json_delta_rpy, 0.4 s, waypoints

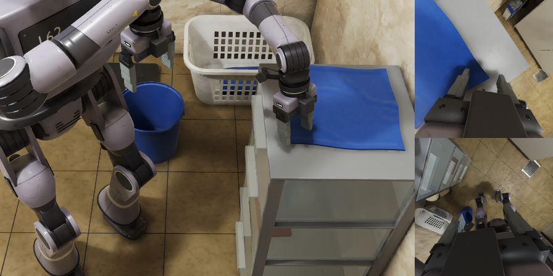R 336 62 440, 0 0 -100, 0 -100 0, 94. L 576 300 254, 23 -2 -97, -9 -100 -1, 64. Camera 1005 -475 1258, -43 47 -77, 71 70 3

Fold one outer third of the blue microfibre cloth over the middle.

{"right": {"position": {"x": 0.0, "y": -0.1, "z": 0.0}}, "left": {"position": {"x": 1.2, "y": -0.9, "z": -23.1}, "rotation": {"roll": 0.1, "pitch": -0.5, "yaw": -0.1}, "grip": 0.33}}
